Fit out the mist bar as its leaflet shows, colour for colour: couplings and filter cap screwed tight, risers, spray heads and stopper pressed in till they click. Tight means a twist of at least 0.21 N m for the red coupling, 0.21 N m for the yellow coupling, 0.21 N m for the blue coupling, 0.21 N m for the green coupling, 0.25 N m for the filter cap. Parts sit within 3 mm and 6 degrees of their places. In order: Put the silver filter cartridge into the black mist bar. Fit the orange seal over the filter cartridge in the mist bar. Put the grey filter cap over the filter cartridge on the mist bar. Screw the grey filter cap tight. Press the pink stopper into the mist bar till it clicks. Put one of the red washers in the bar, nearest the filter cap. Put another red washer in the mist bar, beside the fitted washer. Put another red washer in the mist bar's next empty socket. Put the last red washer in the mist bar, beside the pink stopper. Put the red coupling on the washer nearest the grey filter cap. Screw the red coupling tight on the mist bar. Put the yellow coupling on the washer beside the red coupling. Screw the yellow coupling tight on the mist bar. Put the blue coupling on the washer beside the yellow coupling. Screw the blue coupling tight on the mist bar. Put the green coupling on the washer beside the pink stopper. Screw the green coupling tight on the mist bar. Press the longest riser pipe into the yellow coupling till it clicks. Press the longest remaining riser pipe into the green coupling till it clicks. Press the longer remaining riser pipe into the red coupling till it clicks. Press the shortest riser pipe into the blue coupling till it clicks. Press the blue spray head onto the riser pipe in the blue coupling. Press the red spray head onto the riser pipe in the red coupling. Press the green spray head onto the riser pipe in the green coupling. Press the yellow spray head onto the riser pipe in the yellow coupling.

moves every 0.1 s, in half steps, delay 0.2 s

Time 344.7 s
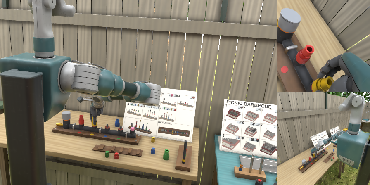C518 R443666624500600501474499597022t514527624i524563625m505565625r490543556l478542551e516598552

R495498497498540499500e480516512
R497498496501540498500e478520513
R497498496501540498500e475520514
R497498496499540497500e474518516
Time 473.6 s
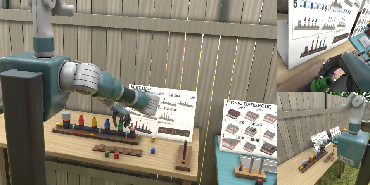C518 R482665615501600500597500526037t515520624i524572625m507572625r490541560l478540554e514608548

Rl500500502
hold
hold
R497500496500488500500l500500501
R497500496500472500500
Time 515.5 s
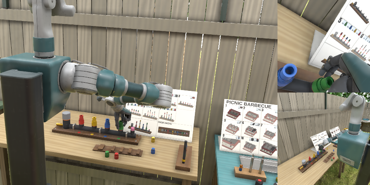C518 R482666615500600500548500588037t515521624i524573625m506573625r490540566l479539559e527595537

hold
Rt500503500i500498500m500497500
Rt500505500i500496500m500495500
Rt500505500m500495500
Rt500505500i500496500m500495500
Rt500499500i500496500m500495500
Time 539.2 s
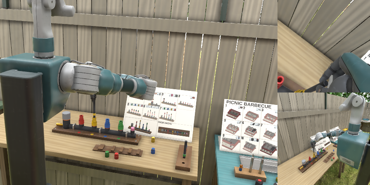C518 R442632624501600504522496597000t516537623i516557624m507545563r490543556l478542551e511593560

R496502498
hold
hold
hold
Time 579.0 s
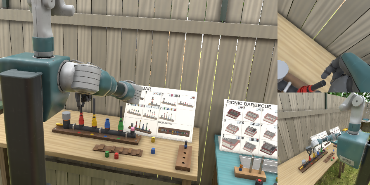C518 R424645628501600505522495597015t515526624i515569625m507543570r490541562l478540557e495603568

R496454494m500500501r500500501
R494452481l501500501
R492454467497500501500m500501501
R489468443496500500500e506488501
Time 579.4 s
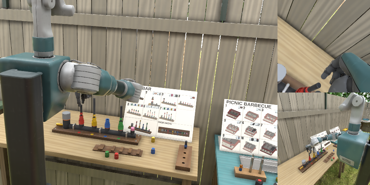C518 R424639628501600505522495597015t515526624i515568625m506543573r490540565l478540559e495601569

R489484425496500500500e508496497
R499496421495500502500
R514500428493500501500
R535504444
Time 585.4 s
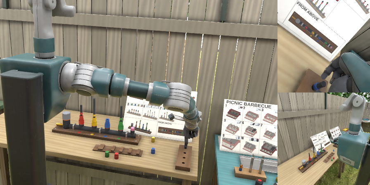C518 R571673585500600500522500597013t515527624i515568625m506544574r490540566l479540559e538581497

Ri500497500
Rt500503500i500497500
Rt500503500i500496500
Rt500503500
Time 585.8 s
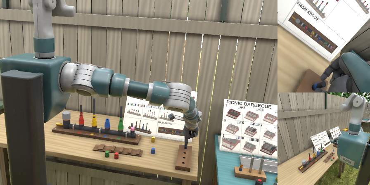C518 R571673585500600500522500597007t515532624i516564625m506544574r490540566l479540559e538581497

Rt500504500i500496500
Rt500504500i500496500
Rt500499500i500498500
Rt501510497i502490497m500500499r500500499l500500499
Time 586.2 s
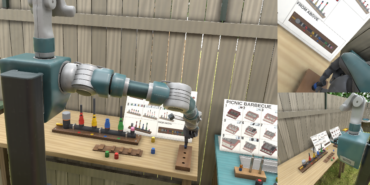C518 R571673585500600500522500597002t515535624i516561625m506544574r490540566l479540559e538581497

Rt502521491i504480491m500500497r500500497l500500497
Rt504530486i506473486
Rm500500497r500500497
Rt504528487i505473487m500500497r500500497l501501498
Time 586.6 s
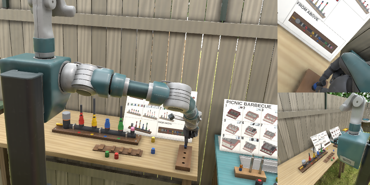C518 R571673585500600500522500597000t515536624i517558625m506544573r490540565l479540558e538581497

Rm500500497l501501498
Rm500500497r500500497l501501498
Rm500500497r500500497l500500498
R496492498
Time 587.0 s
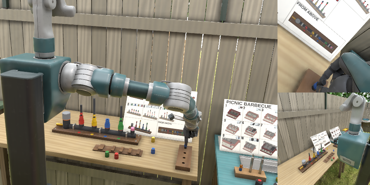C518 R571673585500600500522500598000t515538624i516558625m507544569r490540561l479541555e538581497

R496486498m500500497r500501497l500500498
R496476498
R496468500
R496456500m500500497r500501499l500501499
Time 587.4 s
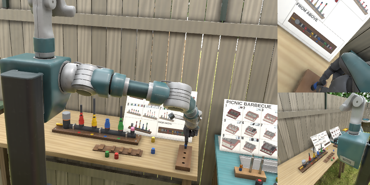C518 R571671585500600500522500598000t515538624i516558625m507544566r490541558l479541553e538581497

R494448499
R487444500
R476446499m500501499r500501499
R456456503
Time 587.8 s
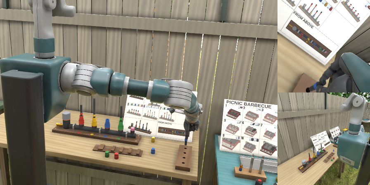C518 R571662585500600500522500597000t515538624i516558625m507544563r490542557l478542551e538578494

R436466506502500501500
R418476508
R407482507
R402486507
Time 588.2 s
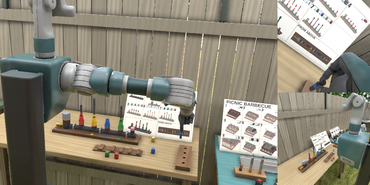C518 R562654586500600501522499597000t515538624i516558625m507545562r490542556l478542551e537574489

R402486507500500500500
R403486510
R403486510502500501500
R401488510
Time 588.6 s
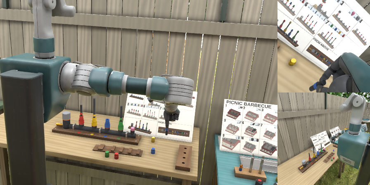C518 R542651588500600501522499597000t515538624i516558625m507545562r490542556l478542551e537572487

R402488509
R402488509
R403486510
R402486511
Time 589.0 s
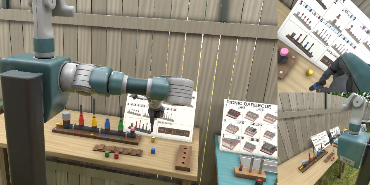C518 R523649590500600502522498597000t515538624i516558625m507545562r490542556l478542551e537573489

R403486510501500498500
R402486509e502522546
R402488509
R403488510502500501500
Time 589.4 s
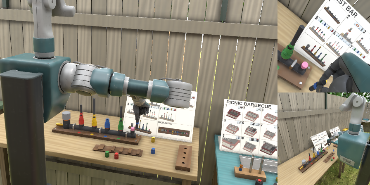C518 R503646592501600502522498597000t515538624i516558625m507545562r490542556l478542551e538578496

R404488508
R406486509
R403486510
R405488510501498498500e476536584
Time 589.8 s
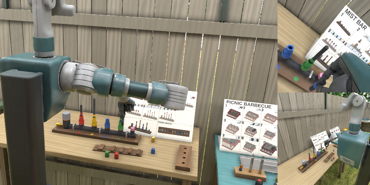C518 R483644594500600503523497597000t515538624i516558625m507545562r490542556l478542551e537585508

R411488513e470532586
R427488526e468528578
R445492537e469522567
R470496550e475510550
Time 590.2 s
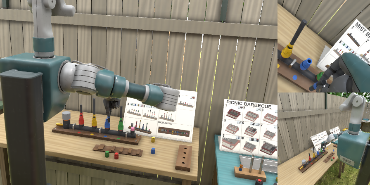C518 R465641597501600504522496598000t515538624i516558625m507545562r490542556l478542551e532593526

R491498558e482502536
R505498561502500501500e490498524
R511500557e493498519
R511502548e493500514
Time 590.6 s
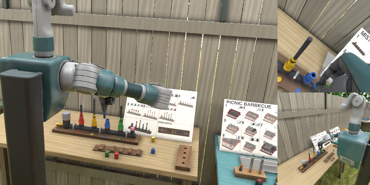C518 R460640608501600503522497598000t515538624i516558625m507545562r490542556l478542551e526596538

R508506538e493500510
R502514523
R501520512
R498518504
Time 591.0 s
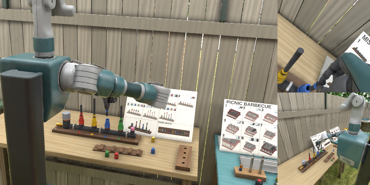C518 R463642618501600504522496598000t515538624i516558625m507545562r490542556l478542551e524596541

R497512501
hold
R496502498
hold
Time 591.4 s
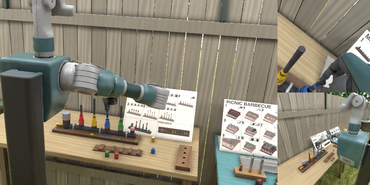C518 R463645619501600504522496598000t515538624i516558625m507545562r490542556l478542551e523597542

hold
hold
hold
R499500497
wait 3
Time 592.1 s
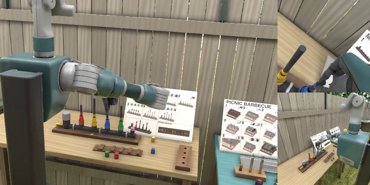C518 R463645619501600504522496598000t515538624i516558625m507545562r490542556l478542551e523598542

R499500497
R499502497502502501500
R499504497504502502500
R499504497504500502500
R501506498
R499510497
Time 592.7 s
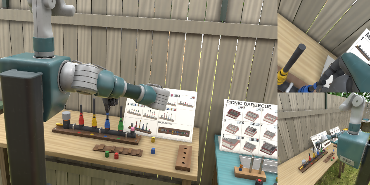C518 R463646619500600506523495597000t515538624i516558625m507545562r490542556l478542551e523598541

R498512499
R496510500
R496510498
R498510499
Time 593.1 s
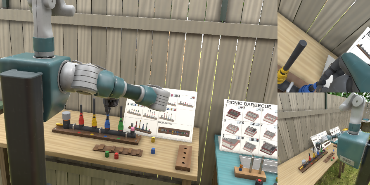C518 R463648619499600506522494597000t515538623i516558625m507545562r490542556l478542551e524599540

R498510499t505527487i505473486r499501500
R496510498
R496510498
R498508499
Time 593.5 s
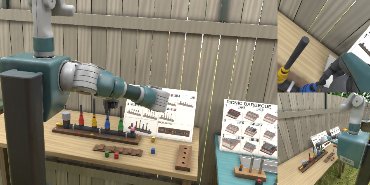C518 R463650619499600506522494597000t515538623i516558625m507545562r490543556l478542551e523600540

R498506499
R498508499
R498510499
R498510499
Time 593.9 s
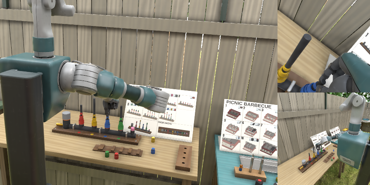C518 R463652619499600506522494597000t516538623i517558625m507545562r490543556l478542551e523601539

R496510498
R496512498
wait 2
R498510499
R498508499
R498504499
R496502498
R496498498
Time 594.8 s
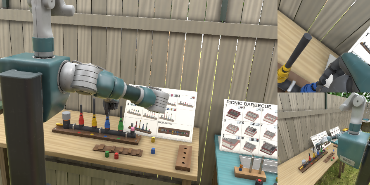C518 R463652619499600506522494597000t516538623i517557625m507545562r490543556l478542551e523601539

R497496496t506527487i504473486
R496494498
R496494498
hold
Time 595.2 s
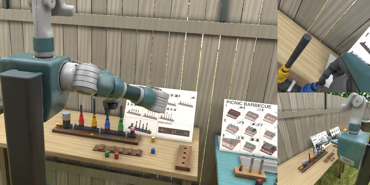C518 R463652619499600506522495597000t516538623i517557625m507545562r490543556l478542551e523601539

hold
Rt503515495i502486495
Rt500501500i500499500
Rt500499500i500501500
R498496499t500499500i500501500
Rt501499499i500502499
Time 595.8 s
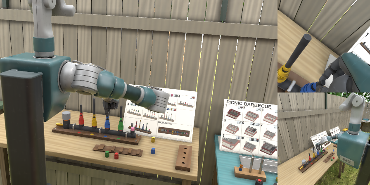C518 R463651619499600506522494597000t516536624i517558625m507545562r490543556l478542551e523601539

Rt501498499i500502499
Rt500490500i499509500m500499504r500498503l500499501
Rt500488500i499510501m500499506r500497504l501497503
Rt499491501i499508501r500498507l501498505
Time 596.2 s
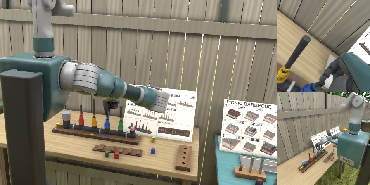C518 R463651619499600506522494597004t516534624i517560624m507545562r490543556l478542551e523601539

Rm499500506l500499503
Rm499500506r500500504l500500502
Rl500500502
R496494498r500500502
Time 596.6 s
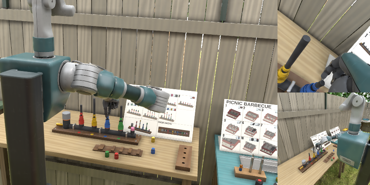C518 R463651619499600506522494597019t515523624i516570625m507544569r490540563l479539556e523601539

R496486498m500500502r500500502
R496472498i499500500l500500502
R497460496
R495454488e508474502
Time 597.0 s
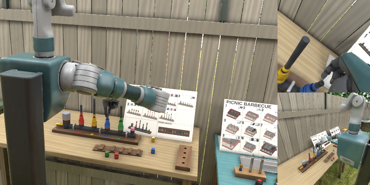C518 R463650619499600506522494597019t515523625i516570625m506544573r490540565l478539557e523600539

R489456472497500501500
R485468450496500500500
R480484429494500499500
R487498419494500499500
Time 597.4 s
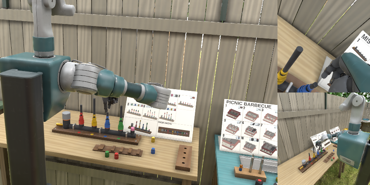C518 R463641616499600505522495597019t515523625i515571625m506544574r490540566l478539559e525596540

R500506424494500499500
R521514437495500497500
R541520449
R560524461
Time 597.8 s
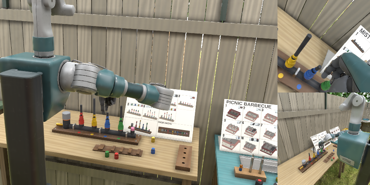C518 R461640601499600502522498597019t515523625i515571625m506544574r490540566l478539559e528596534

R576526469
R583526473
R585528473
R584526475
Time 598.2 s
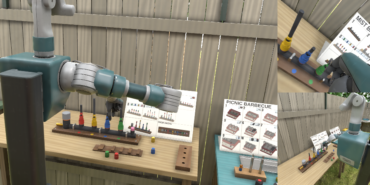C518 R473645593500600500522499597019t515523625i515571625m506544574r490540566l478539559e534591518

R584528475
R582528474
R582528474
R584528475
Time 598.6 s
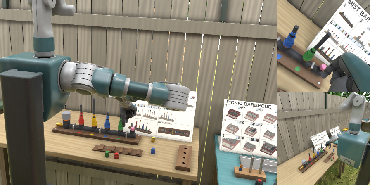C518 R491650588500600500522500598019t515523625i515571625m506544574r490540566l478539559e537583501

R584528475
R581528476
R578528479
R568532481
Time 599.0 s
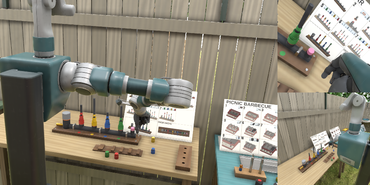C518 R509657583500600500522500597019t515523625i515571625m506544574r490540566l478539559e537575490

R553536484
R536542487
R521546493
R512548495
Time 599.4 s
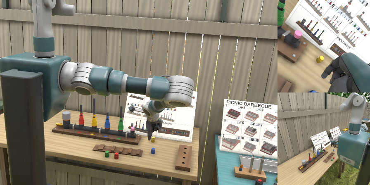C518 R524664579500600500522500597019t515523625i515571625m506544574r490540566l478539559e537572487

R504546497
R499544497
R499538497
R499532497
